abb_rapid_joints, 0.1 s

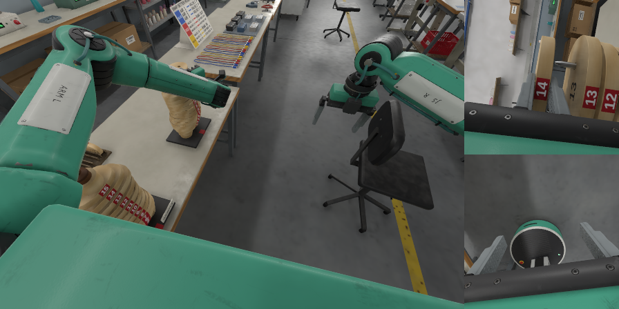R joints 83 41 -75 98 -94 101 -120, 611 -210 1054, 0 1 -100, -9 -100 -1, 110. L joints 98 25 -129 81 -154 107 35, 763 366 1068, 48 88 1, 0 1 -100, 20. Torso joints 669. Base. Camera 129 16 1452, 59 13 -80, 22 -98 0
T_ROB_R: MoveAbsJ [82.8,41.1,-74.7,97.5,-94.0,100.8,-119.8], vmax, fine, tool0;
T_ROB_R: g_MoveTo 110.0;
T_ROB_L: MoveAbsJ [98.1,25.0,-129.2,80.7,-154.0,106.6,35.0], vmax, fine, tool0;
T_ROB_L: g_MoveTo 19.5;
Set_torso [669.1];
Set_base [0.0,0.0,0.0];

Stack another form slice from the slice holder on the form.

T_ROB_L: MoveAbsJ [96.5,24.6,-129.5,79.8,-154.7,106.4,36.2], vmax, fine, tool0;
T_ROB_L: g_MoveTo 0.0;
Set_base [0.0,-0.1,0.0];
